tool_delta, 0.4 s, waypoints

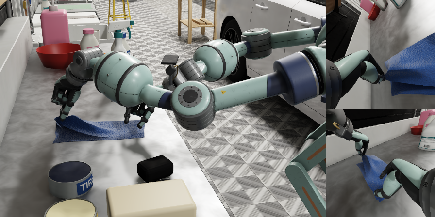R -89 478 1092, -44 76 -48, -72 3 69, 25, tips 14 19 124, 15 75 126, 6 43 74, -10 41 66. L -298 455 1092, -34 92 -18, 47 0 -88, 0, tips 15 -36 125, 17 -51 126, 6 -45 63, -11 -43 56. Camera 1419, 0 37 93, 100 1 0

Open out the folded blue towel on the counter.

R501500508500500502501t501499500i500501499m500500500r500500499 L500500500t502476491i504522490m500501501r500500500
